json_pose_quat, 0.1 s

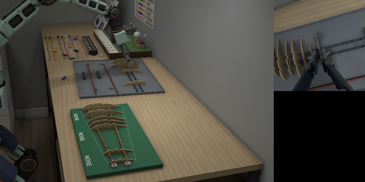R 715 203 921, 33 -2 -94, -5 -100 0, 11. Base. Camera 250 -1455 1537, 27 87 -42, 96 -28 3
{"arm": {"position": [0.715, 0.203, 0.921], "rotation": [0.006, 0.986, -0.026, 0.167], "gripper": 0.011}, "base": [0.000, 0.000, 0.000]}

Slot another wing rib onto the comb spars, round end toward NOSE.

{"arm": {"position": [0.716, 0.203, 0.915], "rotation": [0.004, 0.985, -0.026, 0.170]}}
